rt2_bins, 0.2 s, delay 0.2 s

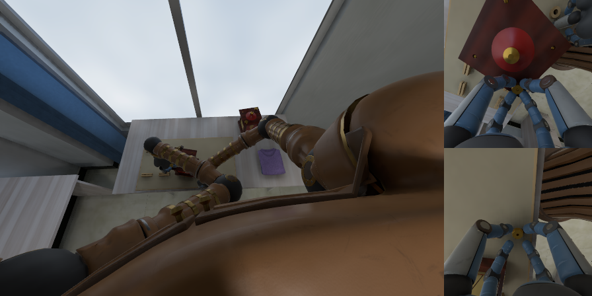R 364 -12 779, 0 0 -100, -44 90 0, 37, tips 0 -28 178, 29 0 179, -1 28 179, -28 1 179. L 505 172 941, 0 0 -100, -58 -81 0, 21, tips 0 19 178, 21 2 179, -2 -21 179, -19 -1 178. Camera 94 -22 1849, 41 -15 -90, -35 -94 0

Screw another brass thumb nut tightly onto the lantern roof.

0 128 128 128 128 128 128 206 128 128 128 128 128 128 128 128 128 128 128 128 128 128 128 129 128 105 247 128 129 128 128 127 129 127 128 128 128 128 128
